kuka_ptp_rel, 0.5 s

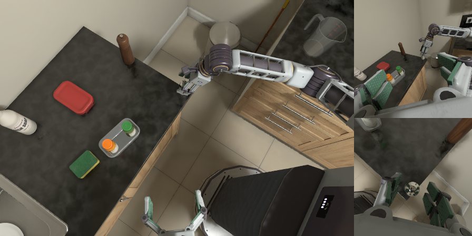R joints 38 41 -34 99 -128 81 6, 666 -232 86, 40 22 -89, 45 -89 -1, 64. L joints 9 40 9 143 -104 73 -1, 469 159 340, 57 -72 -39, -76 -64 7, 112. Torso joints 429. Camera 489 148 963, 13 -26 -96, -84 -55 3

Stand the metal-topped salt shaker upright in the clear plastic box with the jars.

R: PTP_REL {A1 -0.08, A2 0.02, A3 -0.03, A4 -0.13, A5 0.05, A6 -0.12, A7 -0.11}
R: GRIP(23.5)
